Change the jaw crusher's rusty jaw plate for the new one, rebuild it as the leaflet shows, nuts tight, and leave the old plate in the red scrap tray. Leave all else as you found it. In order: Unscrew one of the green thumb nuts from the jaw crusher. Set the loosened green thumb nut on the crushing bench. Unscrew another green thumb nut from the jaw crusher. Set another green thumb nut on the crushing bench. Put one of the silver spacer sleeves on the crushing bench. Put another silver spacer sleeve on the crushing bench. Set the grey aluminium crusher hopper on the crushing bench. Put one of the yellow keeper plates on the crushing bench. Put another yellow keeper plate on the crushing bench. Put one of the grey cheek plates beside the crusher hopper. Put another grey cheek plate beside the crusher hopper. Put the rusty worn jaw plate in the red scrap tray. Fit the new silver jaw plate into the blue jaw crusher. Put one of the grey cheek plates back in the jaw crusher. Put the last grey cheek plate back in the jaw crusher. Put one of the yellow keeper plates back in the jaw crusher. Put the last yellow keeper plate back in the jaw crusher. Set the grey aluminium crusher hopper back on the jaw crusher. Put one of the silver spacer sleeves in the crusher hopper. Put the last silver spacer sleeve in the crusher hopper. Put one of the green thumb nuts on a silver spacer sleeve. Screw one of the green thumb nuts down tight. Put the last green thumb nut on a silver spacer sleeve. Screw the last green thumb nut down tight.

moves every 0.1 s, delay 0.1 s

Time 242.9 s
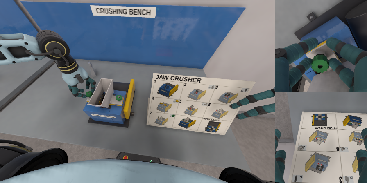C552 R597566282500600500400500510112t519434631i519566631m481566631r481434631e627545220 L438587320500600500555500584016t519516631i519485630m481478632r481520632e385519266

L499501490500451500500
L500501490500450500500m500507498r500496499
L501500491500450500500m500508498r500495499e500495494
L503500492500450500500m500508498r500494499
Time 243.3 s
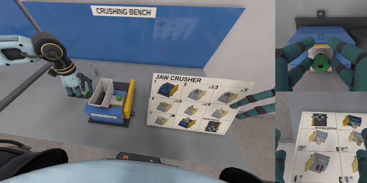C552 R597566282500600500400500510112t519434631i519566631m481566631r481434631e627545221 L437587318500600500501500600018t519517631i519483631m481480632r481521632e384517264

L504500493500450500500m500509498
L504500494500459500500r500493498
L504500497500474500500m500510497r500493498
Lr500492498
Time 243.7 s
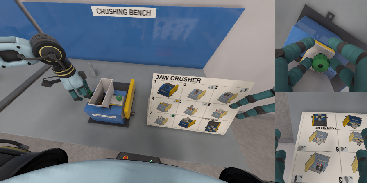C552 R597566282500600500400500510112t519434631i519566631m481566631r481434631e627545221 L438587315500600501451500587018t519517631i519483631m481480632r481521632e385515263

Lm500511496
Lr500491497
L501500501m500512496r500490497
L501500501500502500500t500507500i500493500m500506497r500496497
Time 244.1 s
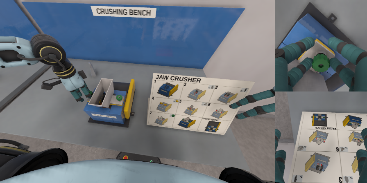C552 R597566282500600500400500510112t519434631i519566631m481566631r481434631e627545221 L438587315500600500446500584018t519517631i519483631m481480632r481521632e386514263

L500500503500515500500t500511500i500489500m500500497r500502497
L499500506500531500500m500499497r500503497
L499500507500542500500m500497498r500504498
L498500507501547500500m500497499r500505500
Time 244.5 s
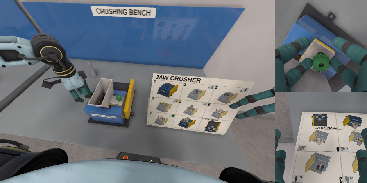C552 R597566282500600500400500510112t519434631i519566631m481566631r481434631e626545220 L438587316500600500465500594038t519527631i519474631m481478630r481522629e385516264

L498500507501549500500m500496500r500505502
L499500506500549500500m500496501
L501500506500549500500m500496502
L503499506500549500500
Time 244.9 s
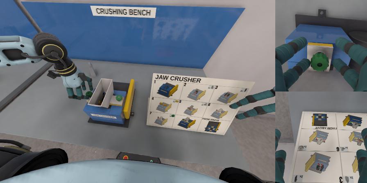C552 R597566282500600500400500510112t519434631i519566631m481566631r481434631e627545220 L437587319500600500520500598040t519528631i519472631m481474630r481528631e385518266

L504499506501549500500e500507508
L504499505501547499500
L503500503500533499500
L501500502500518500500
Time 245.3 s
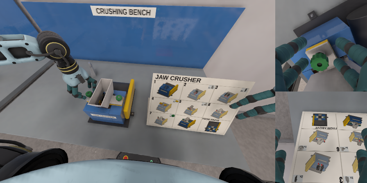C552 R597566282500600500400500510112t519434631i519566631m481566631r481434631e627545220 L439587321500600500569500573040t519528631i519472631m481472631r481528631e385519268

hold
hold
hold
hold
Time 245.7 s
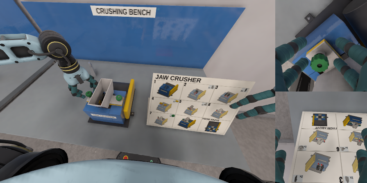C552 R597566282500600500400500510112t519434631i519566631m481566631r481434631e627545220 L439587321500600500576500566040t519528631i519472631m481472631r481528631e385519269

Lt500490500i500510500m500511500r500489500
Lt500491498i500513497m500513497r500486497
Lt500497500i500504500m500504500r500496500
Lt500496500i500504500r500497500
L500499499t500489497i500517494m500520493r500482493
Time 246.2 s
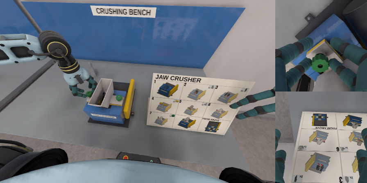C552 R597566282500600500400500510112t519434631i519566631m481566631r481434631e627545220 L439587321500600500575500566025t519521631i519480630m481477631r481520631e385519269

Lt500475489i500535481m500538480r500464480
Lt500472483i500541470m500547468r500456468
Lt500485491i500523484m500541474r500462475
L499499498500492499500t500510505i500485507m500503500r500501501
